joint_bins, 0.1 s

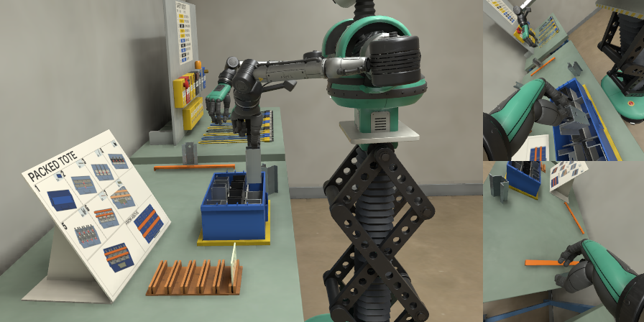R joints 46 70 -42 90 104 -68 -51, 481 -342 177, 0 0 -100, 50 87 0, 24, tips 15 27 124, 23 66 125, 6 67 125, -10 40 66, -21 40 59. L joints 53 92 -57 121 123 -65 -64, 334 272 211, -1 -3 -100, -11 99 -2, 0, tips 14 -39 124, 24 -50 126, 6 -52 125, -10 -43 56, -22 -42 50. Torso joints 357. Base. Camera 278 1549 507, 7 -97 -25, -100 -6 -4

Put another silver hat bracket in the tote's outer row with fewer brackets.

128 128 128 128 128 128 128 64 128 128 128 128 128 128 128 128 128 128 128 128 128 128 128 128 128 128 128 128 128 127 1 128 128 128 128 128 128 128 128 128 128 128 128 128 128 128 128 128 128 128
